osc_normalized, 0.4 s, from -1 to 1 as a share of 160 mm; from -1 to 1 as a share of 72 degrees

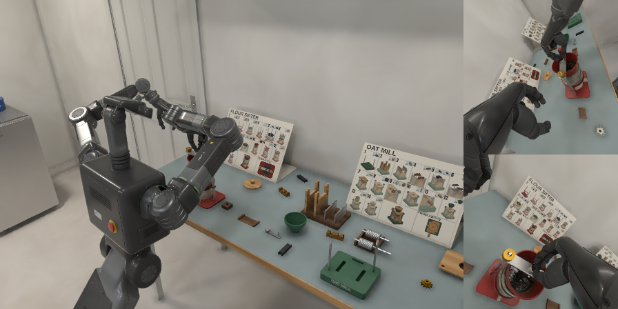R 449 127 262, 4 -2 -100, 100 -1 4, 8, tips 16 33 124, 24 57 125, 7 55 125, -11 43 56, -22 42 51. L 456 345 306, 0 0 -100, -56 83 0, 36, tips 15 -21 125, 24 -72 126, 6 -72 125, -10 -40 66, -21 -39 60. Base. Camera -492 -1056 991, 62 64 -46, 70 -71 -6

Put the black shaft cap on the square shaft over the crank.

[-0.004, 0.004, -0.024, 0.000, 0.000, 0.000, 1.00, 0.000, 0.000, 0.000, 0.000, 0.000, 0.000, 0.000, 0.000, 0.000, 0.000, 0.000, 0.000, 0.000, 0.000, 0.000, 0.000, 0.000, 0.000, 0.000, 0.000, 0.000, 0.24, 0.000, 0.000, 0.000, 0.000, 0.000, 0.000, 0.000, 0.000, 0.000, 0.000, 0.000, 0.000, 0.000, 0.000, 0.000, 0.000, 0.000, 0.000]
